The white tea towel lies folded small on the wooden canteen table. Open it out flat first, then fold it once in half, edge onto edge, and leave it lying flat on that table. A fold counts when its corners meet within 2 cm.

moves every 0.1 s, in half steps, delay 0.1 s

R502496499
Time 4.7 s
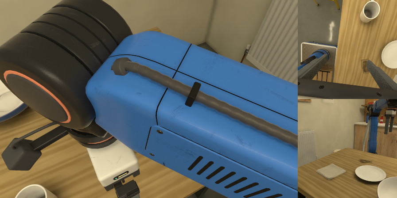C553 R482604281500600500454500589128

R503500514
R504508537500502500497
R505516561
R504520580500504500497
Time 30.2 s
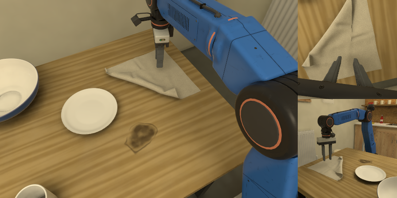C553 R506654408500600500492500600038

R501532502
R502524499
R502508499
R502502499
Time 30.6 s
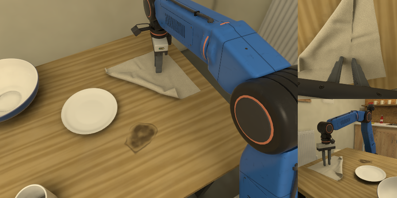C553 R506663408500600500489500599027

hold
hold
R501502493500500500486
R502502487500500500473
R504502486
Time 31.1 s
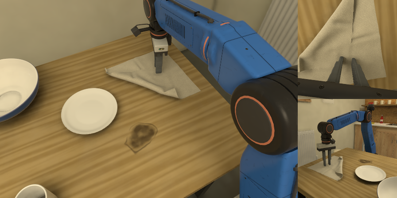C553 R506663408500600500489500599027

R503502489
hold
R502506495
hold
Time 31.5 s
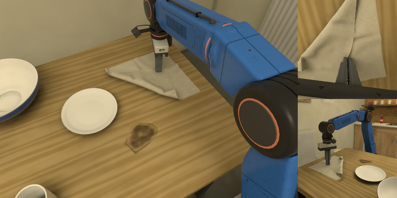C553 R506662406500600500489500599003

hold
R501506497500500500500
hold
hold
R500494496498506501500
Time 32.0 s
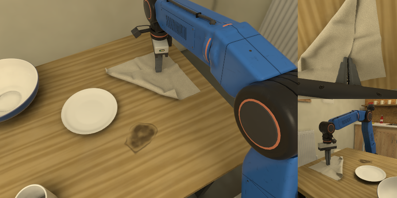C553 R506662406500600501489499599003

R498482492498514501500
R496464488500522500500
R495448487501528502500
R494440480501532502500
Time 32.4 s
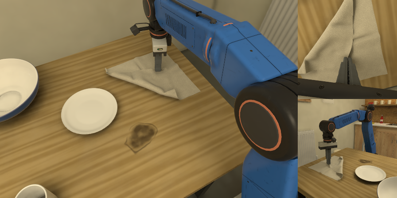C553 R505659405500600500499500600002

R490442473500534500500
R485442467498536501500
R482444462498536501500
R479450457498536501500
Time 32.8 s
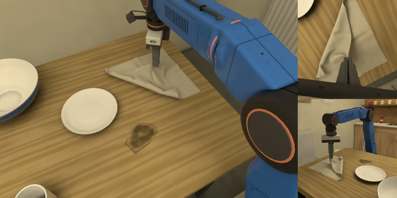C553 R503647400500600501524499597002

R476456451500536500500
R475464445500536500500
R472472443498536501500
R471478441498536501500
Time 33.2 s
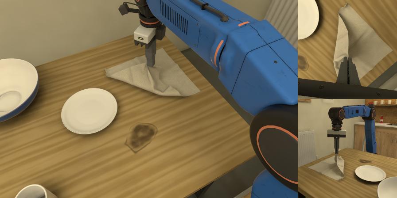C553 R498638389500600501549499587002

R470484439500534500500
R471492441504534495500
R473500444506534490500
R474506446507532487500
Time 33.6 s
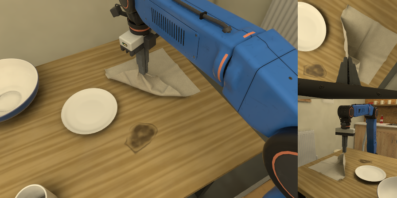C553 R491636377502600502570497572002

R475512448510532488500
R475520448510532488500
R476526450510528488500
R475544448511518483500
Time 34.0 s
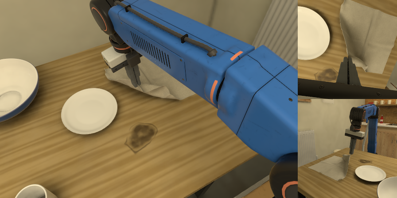C553 R485639366513599507584485552002

R474560446512508480500
R478570455509502482500
R486568469505500488500
R493556483503500494500
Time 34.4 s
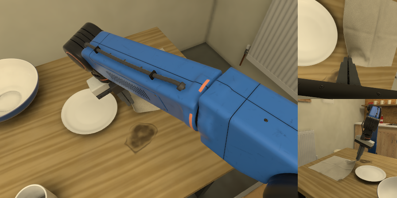C553 R480652355527595514585470543002

R496538488503500496516
R499518494
R498504496
hold
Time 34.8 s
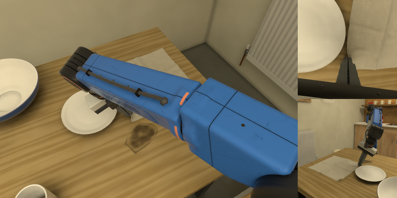C553 R478661352530594516584466543002

hold
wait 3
R500494500
R499490498498500501508
R499482498497500506500
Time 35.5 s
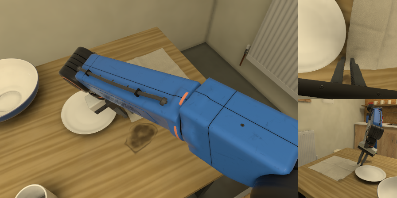C553 R478661352530594516584466543018

R499474498495500512520
R499464498491500518500
R499458498488500524500
R496454497487500527500
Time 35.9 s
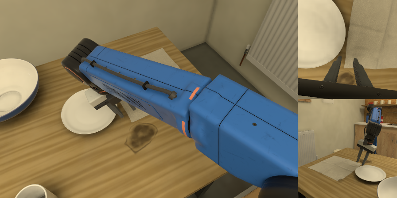C553 R477657352523597512586474544038

R497454499487500527500
R497462499488500524500
R498470501491500518500
R500480500494500510500
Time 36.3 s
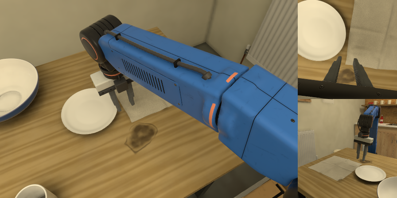C553 R476648352504600502589495546038

hold
hold
hold
hold
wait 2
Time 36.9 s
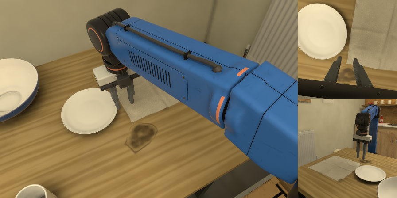C553 R476646352500600500589500546038

R504496500
hold
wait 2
R496500522
R491504548501500502497
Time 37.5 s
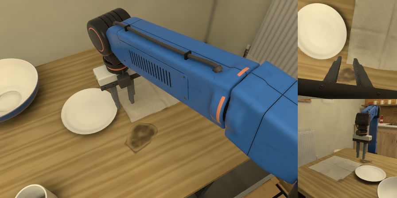C553 R476646352500600500589500546038

R486510571
R483512584
R483514595
R480514599502500499494
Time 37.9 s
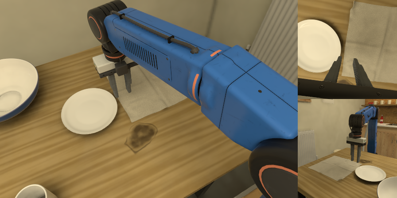C553 R472649368500600499589501546035

R481514601
R481514601
R479514602
R480516599503500501497
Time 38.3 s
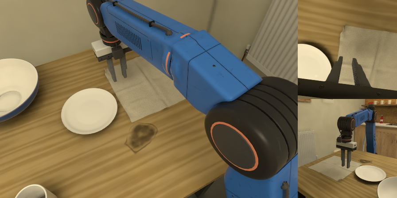C553 R467653390500600499589500546030

R480524585
R480530569
R482530548
R485524528
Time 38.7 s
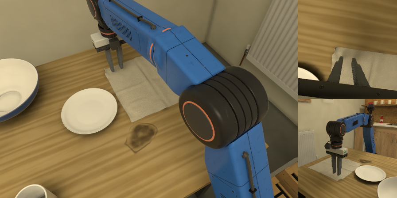C553 R462659407500600500589500546027

R481512510
R475502500
R469496494
R469496494
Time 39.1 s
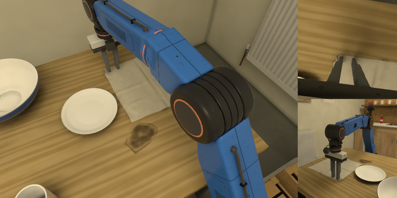C553 R458662409500600500589500546027

R469496494
R471494493
R482484491
R494470489
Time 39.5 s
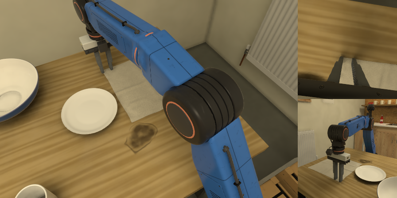C553 R451662408500600501589499546027

R504458482
R509456475
R513460473
R512468476
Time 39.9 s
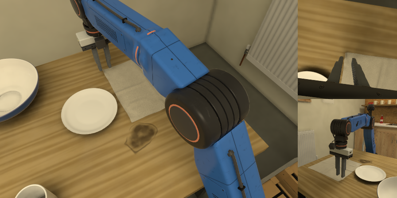C553 R451655404500600501589500546027

R508480485
hold
hold
hold
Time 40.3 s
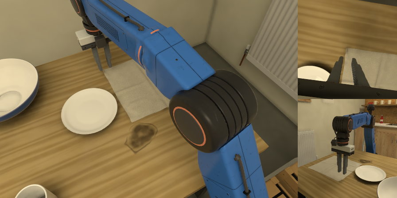C553 R452652401500600501589500546027

R502526495498498501500
R499554489
R498554492
R500534496
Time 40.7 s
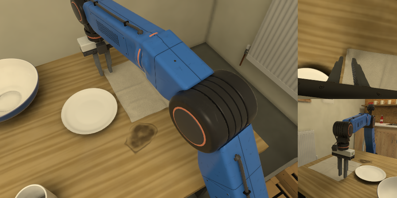C553 R452660400500600500589500546027

R502514499
hold
R503500501
hold
R503500501500500500486
R508500502
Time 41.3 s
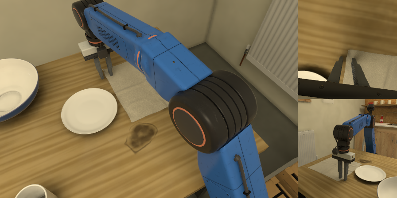C553 R452663400500600500589500546027

R514500504500500500473
R514500506
R509500504
R505500502
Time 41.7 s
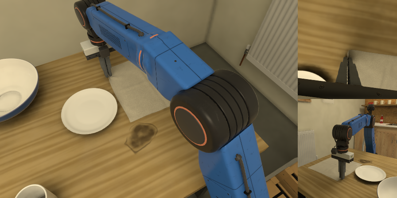C553 R454663401500600500589500546002

hold
hold
hold
R508480502
R514458504
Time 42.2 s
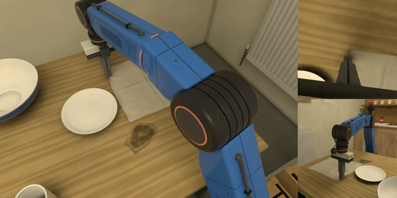C553 R454663401500600500589500546002

R520430508
R529414512
R546410523
R562416531
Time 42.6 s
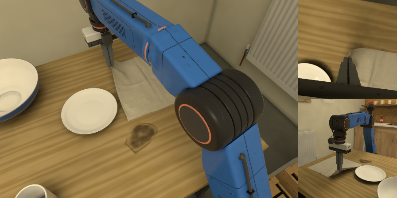C553 R459648404500600500589500546002

R573428536
R583440542
R590458545500502500500
R593474548499502503500
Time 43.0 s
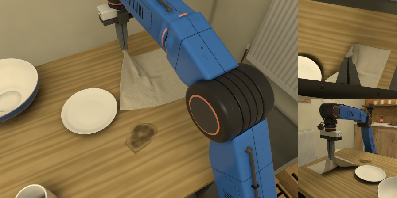C553 R475634412500600500589500546002

R595490547496500509500
R593504548492500515500
R588522546490500519500
R583536542491500521500
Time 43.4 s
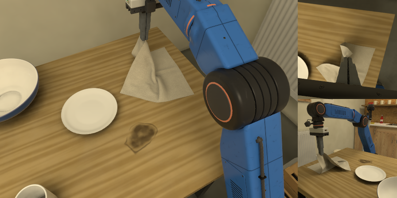C553 R494634423491600496589510545002

R573550536491500521500
R562554531491500521500
R547552525491500516500
R533540516495500512500
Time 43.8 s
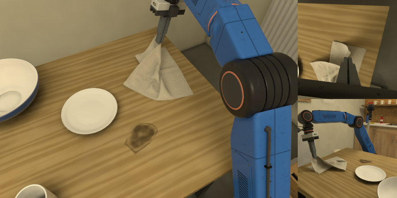C553 R508646430476596488586527544002

R518520509497500506500
R507502501499502503500
hold
hold
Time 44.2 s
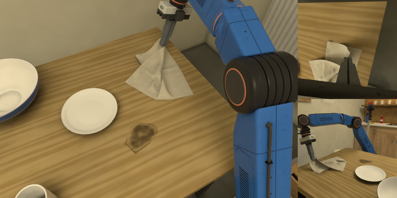C553 R511650432472595486585531543002

R502496499
hold
hold
R500496500
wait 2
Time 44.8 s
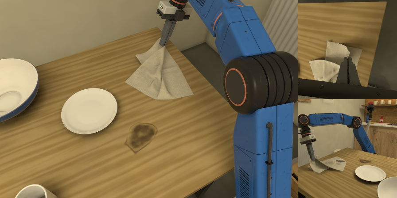C553 R511650432472595486585531543002

hold
R504510503499504503500
R506524506499508503500
R506534511499512503500
R506536511499514503500
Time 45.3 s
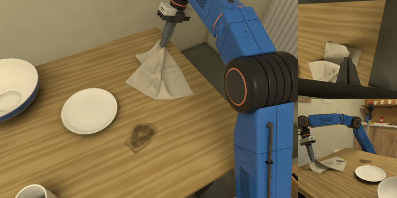C553 R512653433471595486586532540002

R505532509500512504500
R506524506501508502516
R505510504502504492500
R504500503505502484500
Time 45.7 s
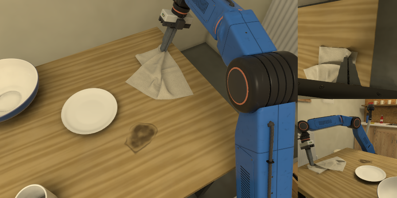C553 R512660435468594489588534533002

R502494499505500488500
hold
hold
R503498501
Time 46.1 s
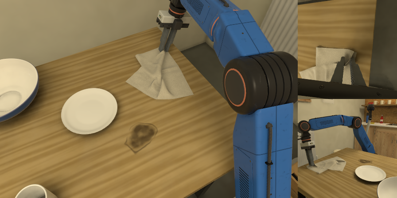C553 R513661435475597491591526533018

hold
hold
hold
R507498501506500486500
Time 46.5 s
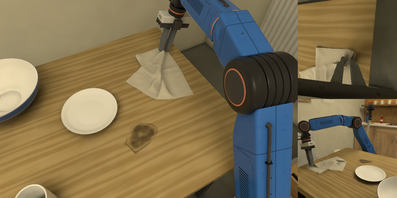C553 R513661435475597491591526534018

R513500507510500472500
R513500511512502467500
R517502516511502469500
R517500516508500480500
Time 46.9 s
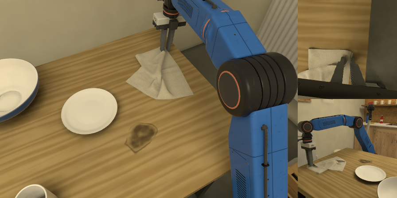C553 R515662437494600498594507534018

R516494512502500492510
R510480506501506497500
R504466500500514500520
R494454489501522502500
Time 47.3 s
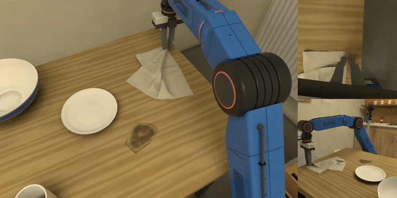C553 R517660440500600500595500531018

R487448480501528502500
R473452462500532500500
R462464450500534500500
R456474442500536500500
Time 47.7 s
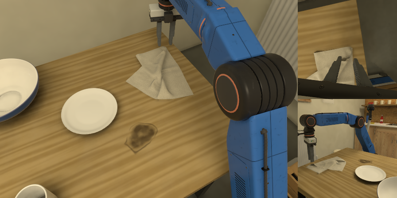C553 R513651434500600500599500510038

R457480441498536501500
R455490440498536501500
R454494438498536501500
R453494437500536500500
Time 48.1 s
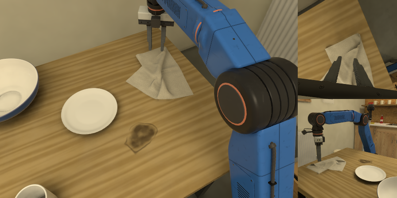C553 R503648421500600500599500483038

R455496440501536502500
R455496440499536503500
R454496438498534501500
R455496440498534501500
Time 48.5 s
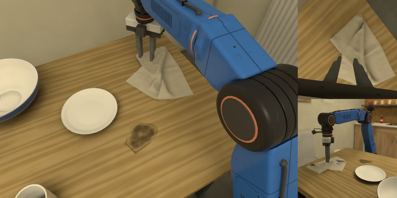C553 R493648408500600500590500457038

R457496444499532503500
R467494454501528502500
R476496463500520500500
R487496480498512501500
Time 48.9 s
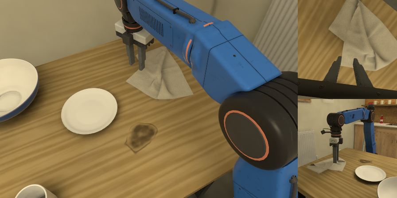C553 R484648397500600501579500438038

hold
hold
hold
R502496499
R500500500500498500492
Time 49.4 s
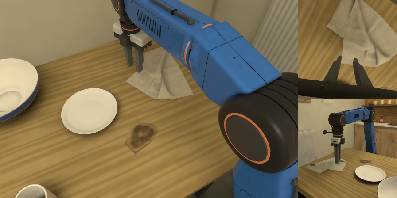C553 R483648396500600500576500436038

R490526507
R482552514500498500489
R482558514500498500500
R491548509
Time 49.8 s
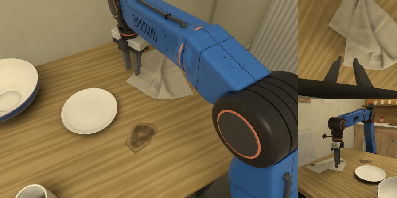C553 R480656398500600500577499437037

R497534504
R500522500
R502508499
R502500499
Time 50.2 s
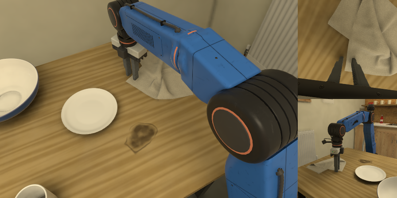C553 R479663398500600500578500437027

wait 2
R507500496500498500486
R511500492501498502473
R511500492501500502500
R510500493
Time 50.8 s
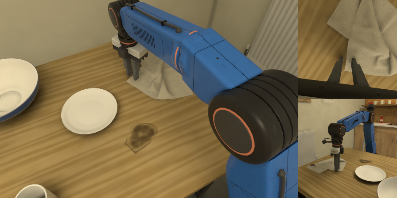C553 R480663398500600500578500438026

hold
R505500497
hold
hold
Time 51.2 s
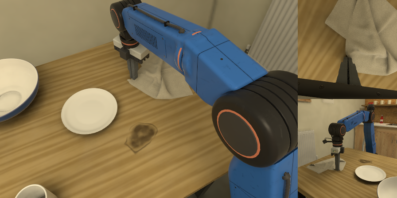C553 R481663397500600500578501437002

hold
R507488496500492500500
R510472497500484500500
R514452497500478500500
R518440495500470500500
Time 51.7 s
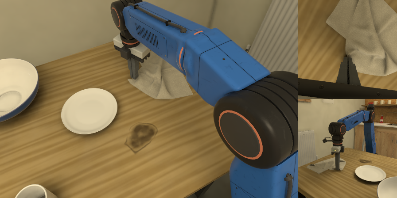C553 R482661397500600500581501442002

R531436490499466498500
R541436487499464498500
R551440484500462500500
R556448482500462500500
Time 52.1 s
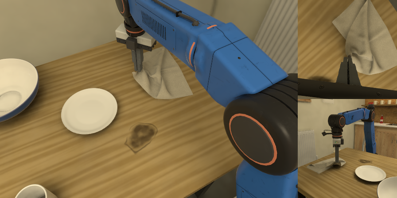C553 R487648395500600500593500463002

R564456480500462500500
R570464479500462500500
R575474479500464500500
R574486477499464503500
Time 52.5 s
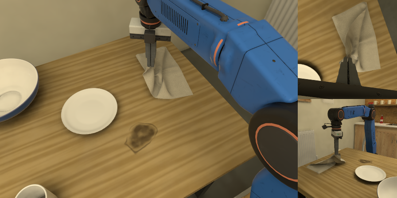C553 R500639391499600500600501491002

R570496479498466510500
R567502480497466515500
R565512481496468518500
R562522481496470518500
